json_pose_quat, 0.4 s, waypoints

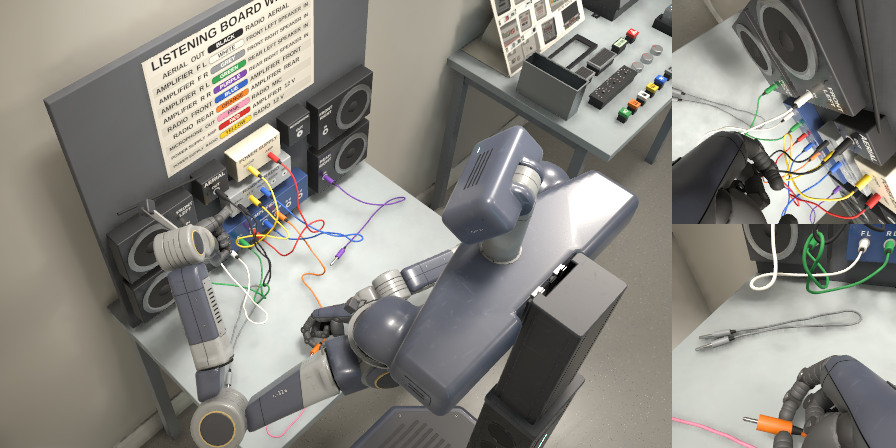R 318 139 52, -19 62 -76, 98 13 -14, 1, tips 16 35 106, 20 56 108, 6 46 62, -10 43 56, -22 42 51. L 512 198 407, 22 -95 -23, -28 -29 92, 12, tips 18 -28 106, 18 -67 108, 7 -44 74, -10 -40 66, -21 -39 59. Base. Camera -272 718 1571, 42 -45 -79, -71 -70 2
{"right": {"position": [0.318, 0.139, 0.052], "rotation": [0.301, -0.636, -0.689, -0.174], "gripper": 0.001, "thumb": [0.016, 0.035, 0.106], "index": [0.020, 0.056, 0.108], "middle": [0.006, 0.046, 0.062], "ring": [-0.010, 0.043, 0.056], "little": [-0.022, 0.042, 0.051]}, "left": {"position": [0.512, 0.198, 0.407], "rotation": [0.594, 0.783, -0.044, 0.176], "gripper": 0.012, "thumb": [0.018, -0.028, 0.106], "index": [0.018, -0.067, 0.108], "middle": [0.007, -0.044, 0.074], "ring": [-0.010, -0.040, 0.066], "little": [-0.021, -0.039, 0.059]}, "base": [0.000, 0.000, 0.000]}

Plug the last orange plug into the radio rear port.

{"right": {"position": [0.281, 0.069, 0.085], "rotation": [0.373, -0.707, -0.571, -0.189], "gripper": 0.000, "thumb": [0.019, 0.051, 0.096], "index": [0.022, 0.040, 0.097], "middle": [0.006, 0.045, 0.063], "ring": [-0.011, 0.042, 0.056], "little": [-0.021, 0.042, 0.051]}, "left": {"position": [0.512, 0.197, 0.407], "rotation": [0.594, 0.784, -0.044, 0.176], "index": [0.018, -0.067, 0.107]}}
